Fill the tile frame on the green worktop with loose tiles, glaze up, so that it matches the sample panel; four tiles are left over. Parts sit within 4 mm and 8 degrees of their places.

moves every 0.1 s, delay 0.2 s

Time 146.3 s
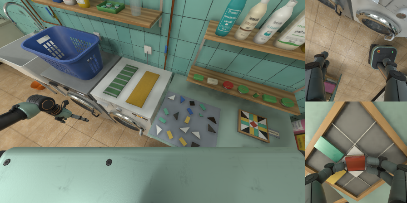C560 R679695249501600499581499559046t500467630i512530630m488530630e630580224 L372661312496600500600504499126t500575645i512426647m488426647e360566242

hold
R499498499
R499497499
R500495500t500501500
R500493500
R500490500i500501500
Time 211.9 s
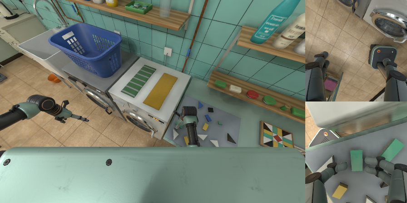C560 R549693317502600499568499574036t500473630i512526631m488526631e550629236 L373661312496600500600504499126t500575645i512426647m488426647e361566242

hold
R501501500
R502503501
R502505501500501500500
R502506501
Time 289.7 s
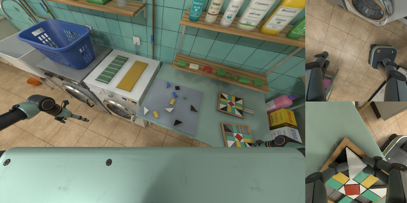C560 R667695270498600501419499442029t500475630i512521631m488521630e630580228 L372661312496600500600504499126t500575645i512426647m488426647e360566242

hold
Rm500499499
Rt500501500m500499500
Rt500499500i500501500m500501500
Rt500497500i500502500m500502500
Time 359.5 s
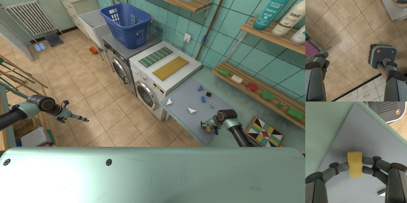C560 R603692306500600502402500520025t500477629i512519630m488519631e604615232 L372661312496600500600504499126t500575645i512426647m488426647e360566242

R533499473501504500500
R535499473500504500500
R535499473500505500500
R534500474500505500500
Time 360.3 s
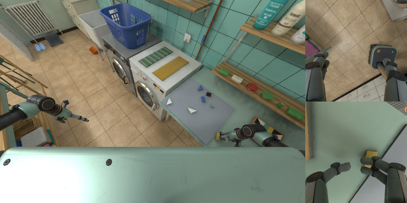C560 R630692285500600502406500533019t500481628i512516630m488516630e627586226 L372661312496600500600504499126t500575645i512426647m488426647e360566242

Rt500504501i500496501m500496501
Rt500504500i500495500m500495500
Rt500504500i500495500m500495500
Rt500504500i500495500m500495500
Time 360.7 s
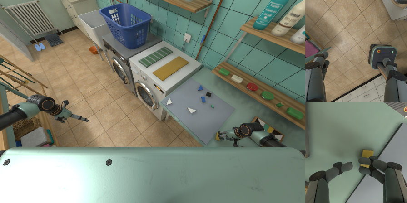C560 R626692288500600501405500532010t500485629i512512631m488512631e626588225 L372661312496600500600504499126t500575645i512426647m488426647e360566242

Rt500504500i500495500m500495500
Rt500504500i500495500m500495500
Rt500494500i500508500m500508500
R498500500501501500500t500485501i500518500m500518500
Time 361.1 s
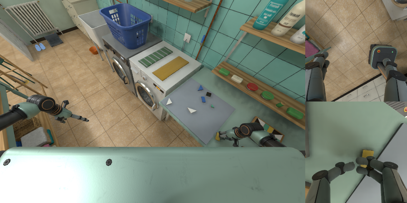C560 R626692288500600501405500532000t500489629i512507631m488507631e626588226 L372661312496600500600504499126t500575645i512426647m488426647e360566242

R496501501501504501500t500482500i500520500m500520500
R493503502501507501500i500515500m500515500
R491504503500508502500
R490504503500509502500
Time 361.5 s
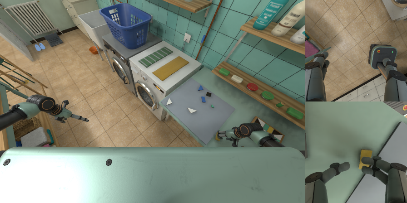C560 R625693288500600502406499535029t500476630i512522631m488522631e626589225 L372661312496600500600504499126t500575645i512426647m488426647e360566242

R491503503501509502500
R493502503501507501500
R495502502501504501500
hold
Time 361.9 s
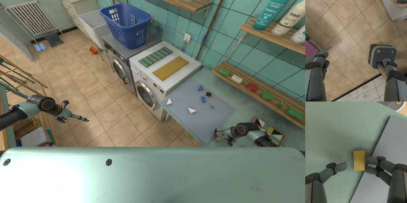C560 R621694290497600503411496546038t500472629i512527631m488527631e623593225 L372661312496600500600504499126t500575645i512426647m488426647e360566242

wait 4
R500499499
hold
hold
hold
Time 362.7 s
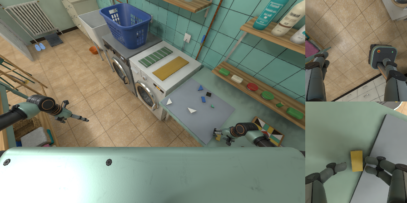C560 R620695291497600504412495548038t500472629i512527631m488527631e622594225 L372661312496600500600504499126t500575645i512426647m488426647e360566242

R501501499
R502503500
R503504501
R503504500500499500500
R502505499
R501505498
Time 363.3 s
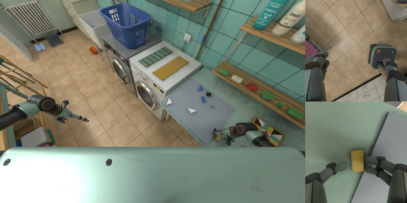C560 R621696291497600504412495548038t500472629i512527631m488527631e621595225 L372661312496600500600504499126t500575645i512426647m488426647e360566242

R502504499
R503502499
R503501498
R504501497
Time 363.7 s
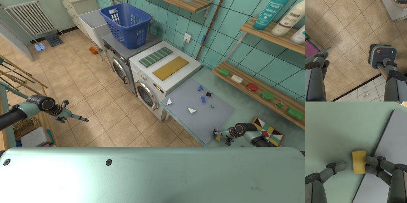C560 R622698291497600504412495547038t500472629i512527631m488527631e620597225 L372661312496600500600504499126t500575645i512426647m488426647e360566242

R505502496
R506503496
R506504496
R501500499500500500500
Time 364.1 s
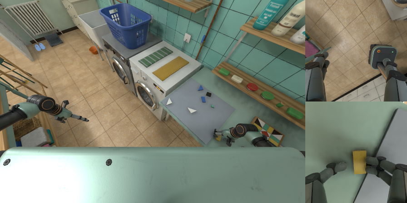C560 R623699290497600504412495547039t500472629i512527630m488527630e620597225 L372661312496600500600504499126t500575645i512426647m488426647e360566242

R499500500
hold
hold
hold
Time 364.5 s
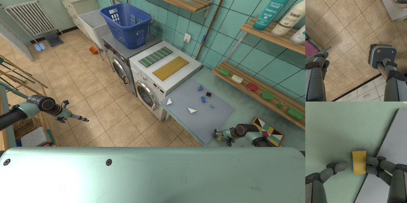C560 R623699290496600504412495547038t500472629i512527630m488527631e620597225 L372661312496600500600504499126t500575645i512426647m488426647e360566242

hold
hold
R501500498499500499500
R503500497
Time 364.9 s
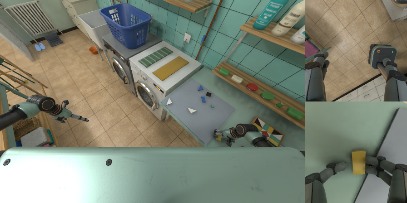C560 R623699290497600504412495547038t500472629i512527631m488527631e620597225 L372661312496600500600504499126t500575645i512426647m488426647e360566242

R504499497500500500500
R505499496
R505499496
R506499496
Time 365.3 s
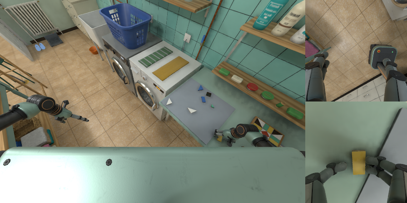C560 R624699290497600503412496547038t500472629i512527631m488527631e620597225 L372661312496600500600504499126t500575645i512426647m488426647e360566242

hold
hold
hold
R498499500
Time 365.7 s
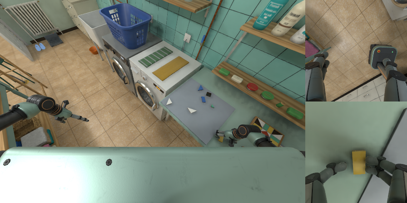C560 R626699289497600503412496547038t500472629i512527631m488527631e621595225 L372661312496600500600504499126t500575645i512426647m488426647e360566242

R497501500
R497503500
R499504500
R500503500
R501502499
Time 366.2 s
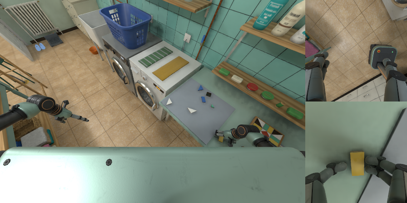C560 R625700289497600503412496547038t500472629i512527631m488527631e620596225 L372661312496600500600504499126t500575645i512426647m488426647e360566242

hold
hold
R500501499t500504500i500498500m500498500
Rt500507500i500495500m500495500
Rm500495500
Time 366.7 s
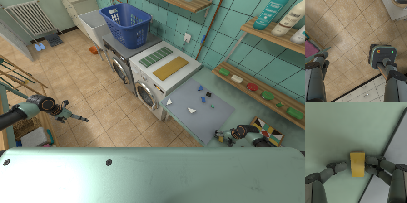C560 R625700289497600503412496547038t500472629i512527631m488527631e620598225 L372661312496600500600504499126t500575645i512426647m488426647e360566242

Rt500503501i500495500m500495500
Rt500501501i500495500m500495500
Ri500495500m500495500
Rt500497500i500499500m500499500
Rt500499499i500499499m500499499
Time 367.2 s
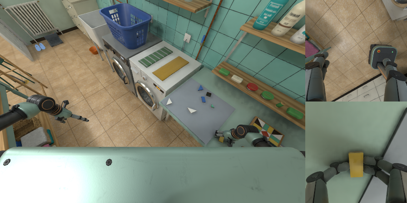C560 R625701289497600503412496547026t500478629i512521631m488521631e620598225 L372661312496600500600504499126t500575645i512426647m488426647e360566242

Rt500501499
Rt500503499i500497499m500497499
hold
R500499499
R500498499t500503500
R500495500
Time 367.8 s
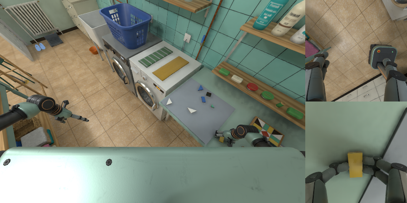C560 R625701289497600503412496547025t500477628i512520630m488520630e619598225 L372661312496600500600504499126t500575645i512426647m488426647e360566242

R500493500i500497499m500497499
R500492500
R500492499
R500492499
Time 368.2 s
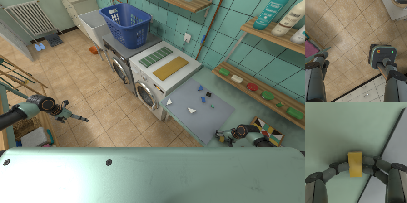C560 R625699289497600503412496547025t500478629i512520631m488519631e620596225 L372661312496600500600504499126t500575645i512426647m488426647e360566242

R502493498
R507491494
R513490489
R519492485500501500500
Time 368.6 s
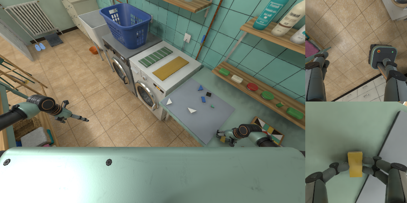C560 R625696289497600503412496547025t500478629i512520631m488519631e623593225 L372661312496600500600504499126t500575645i512426647m488426647e360566242

R523495482
R525497479
R526497479500501500500
R525498479
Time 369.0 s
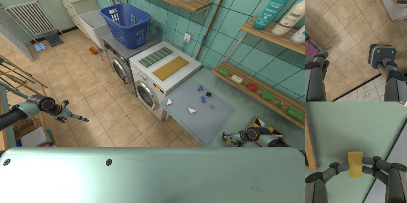C560 R633693283497600503412496548025t500477629i512520631m488519631e629583226 L372661312496600500600504499126t500575645i512426647m488426647e360566242

R525498480
R525499480
R525499480500501500500
R525499480
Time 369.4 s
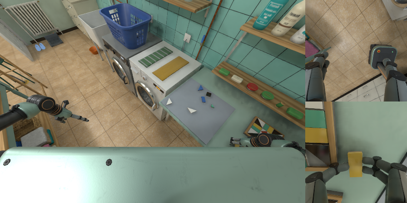C560 R644693275497600503413496549025t500477629i512520631m488519631e633573228 L372661312496600500600504499126t500575645i512426647m488426647e360566242

R525498479
R524498479500501500500
R524498479
R524499479
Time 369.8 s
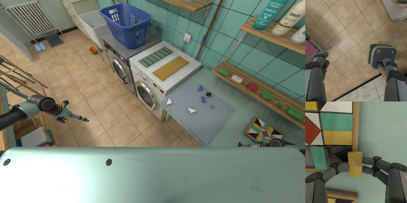C560 R654693267497600503413496550025t500477629i512520631m488519631e634569229 L372661312496600500600504499126t500575645i512426647m488426647e360566242

R524500479500501499500
R525500479
R525499480
R524499481500501500500
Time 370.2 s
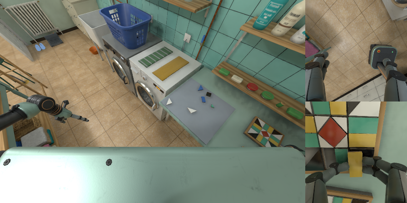C560 R664693259498600504414496551025t500477629i512520631m488519631e634569228 L372661312496600500600504499126t500575645i512426647m488426647e360566242

R522500484
R516501488
R510500492
R504500496500501499500
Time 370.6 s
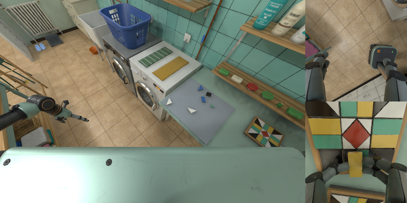C560 R673693252497600504415496552025t500477629i512520631m488519631e632574226 L372661312496600500600504499126t500575645i512426647m488426647e360566242

R501500499500502500500
R499500500500502500500
hold
R500499499
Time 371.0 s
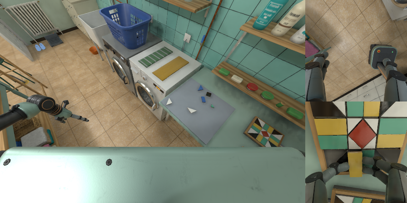C560 R675693250497600504416496553025t500477629i512520631m488519631e631576225 L372661312496600500600504499126t500575645i512426647m488426647e360566242

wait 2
R500500499i500498500m500498500
R500502499t500502499
R499502499
R499502500m500498499
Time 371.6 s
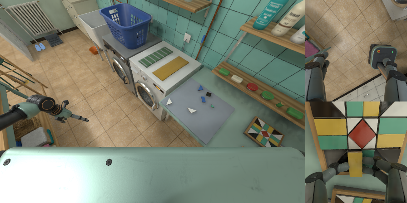C560 R675693250498600504416496554025t500477629i512520631m488519631e631577225 L372661312496600500600504499126t500575645i512426647m488426647e360566242

R499500500500501500500
R499500500500502500500
R500499499500502500500
hold
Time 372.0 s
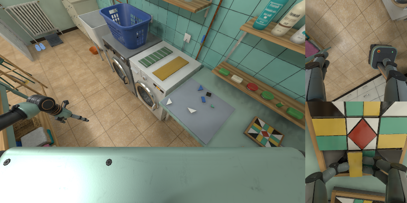C560 R675694250498600504416496554025t500477629i512520631m488519631e630578225 L372661312496600500600504499126t500575645i512426647m488426647e360566242

hold
hold
R499499500500501500500
R499499501
hold
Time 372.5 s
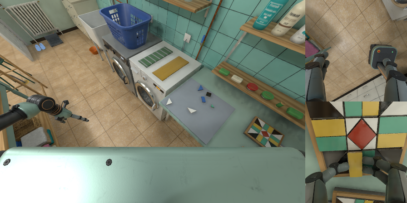C560 R675694250498600504417496556025t500477629i512520631m488519631e630578225 L372661312496600500600504499126t500575645i512426647m488426647e360566242

R500500500500499500500
hold
hold
hold
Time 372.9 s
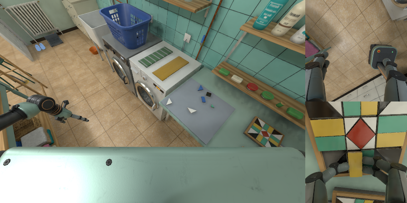C560 R675694251498600503417496556025t500477629i512520631m488519631e630578225 L372661312496600500600504499126t500575645i512426647m488426647e360566242

hold
R499499499500501500500
hold
R499499499500499500500
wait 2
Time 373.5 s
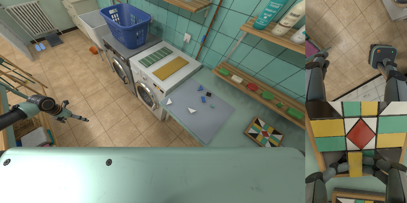C560 R674694250497600503418496556025t500477629i512520631m488519631e630578225 L372661312496600500600504499126t500575645i512426647m488426647e360566242

hold
hold
R501499499501499500500
R501499499501498500500
R501499499500500500500
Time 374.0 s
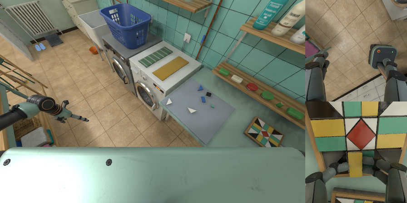C560 R674694250497600503417496555025t500477629i512520631m488519631e630578225 L372661312496600500600504499126t500575645i512426647m488426647e360566242

hold
R500499500500501500500
hold
hold
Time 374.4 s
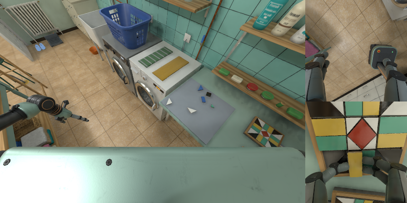C560 R675694250497600504417496555025t500477629i512520631m488519631e630578225 L372661312496600500600504499126t500575645i512426647m488426647e360566242

hold
hold
R499500499
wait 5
R499499500
hold
hold
hold
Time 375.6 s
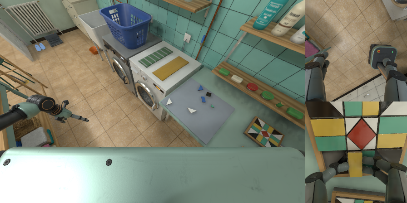C560 R674695250497600504417496555025t500477629i512520631m488519631e630578225 L372661312496600500600504499126t500575645i512426647m488426647e360566242

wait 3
R501500500
hold
hold
R499499498
hold
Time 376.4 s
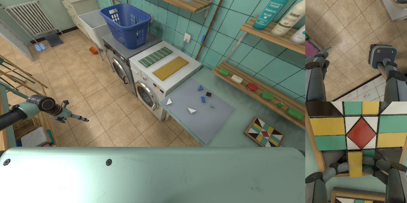C560 R675695251497600504417496555025t500477629i512520631m488519631e630579225 L372661312496600500600504499126t500575645i512426647m488426647e360566242

hold
hold
R500499500t500501500i500498499m500499500
Ri500499500
Rt500499500i500501500m500501500
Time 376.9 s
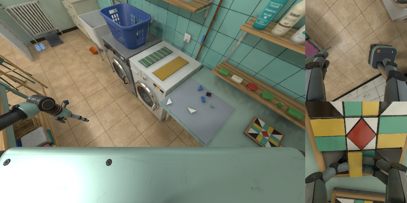C560 R675695250497600504417496555025t500477629i512520631m488519631e630579225 L372661312496600500600504499126t500575645i512426647m488426647e360566242

Rt500498500i500502500m500502500
Rt500496500i500504500m500504500
Rt500496500i500505500m500505500
Rt500498500
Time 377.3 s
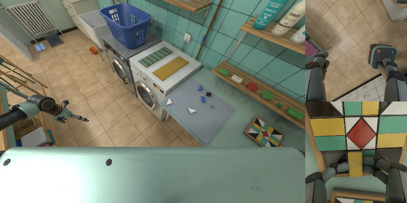C560 R675695251497600504417496555027t500476630i512521631m488520631e630579225 L372661312496600500600504499126t500575645i512426647m488426647e360566242

Ri500503499m500503499
Ri500501499
hold
hold
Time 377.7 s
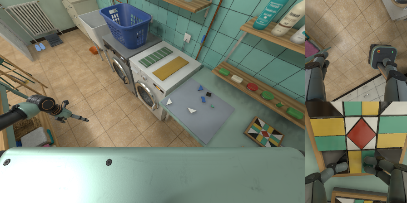C560 R675695251497600504417496555035t500473630i512526631m488525631e630579225 L372661312496600500600504499126t500575645i512426647m488426647e360566242

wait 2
R500498499
R500496499
R500493499
R500491500
R501490499
R500490500
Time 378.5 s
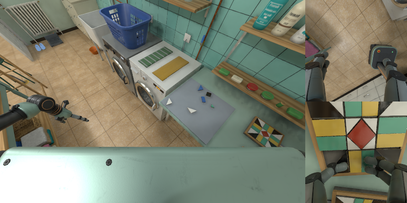C560 R675693250497600504417496555035t500473630i512525631m488526631e631577225 L372661312496600500600504499126t500575645i512426647m488426647e360566242

R500491499
R499494499
R500496499
hold
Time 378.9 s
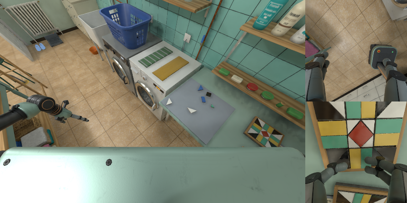C560 R675690251497600504417496555035t500473630i512525631m488526631e633571227 L372661312496600500600504499126t500575645i512426647m488426647e360566242

hold
hold
R496499505500498500500t500499500i500502500m500501500
R491498512500495500500
R484498523500490499500
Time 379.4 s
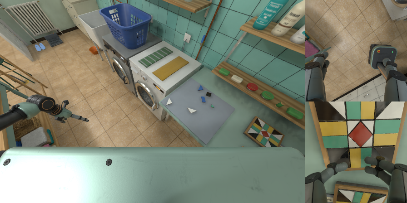C560 R675689250497600504417496555035t500473630i512525631m488526631e634569227 L372661312496600500600504499126t500575645i512426647m488426647e360566242

R478498532500485499500
R471499539500481499500
R469500542501480500500
R466501544501479500500
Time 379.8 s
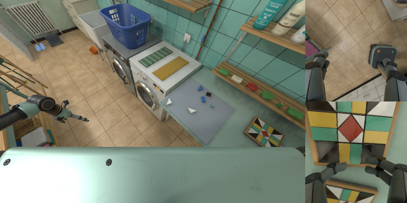C560 R669689259498600503410496544037t500472630i512527631m488526631e635566231 L372661312496600500600504499126t500575645i512426647m488426647e360566242

R465501544501479500500
R463501544500479499500
R462500544500479499500
R462499542501479499500
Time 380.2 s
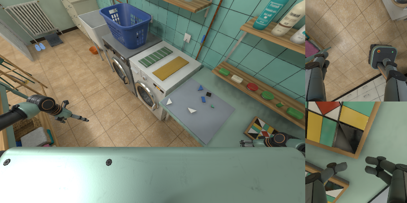C560 R657689276497600503401497516037t500472630i512527631m488527631e634570232 L372661312496600500600504499126t500575645i512426647m488426647e360566242

R463499540501479499500
R462499539500478500500
R460499540500478500500
R461499538500479499500
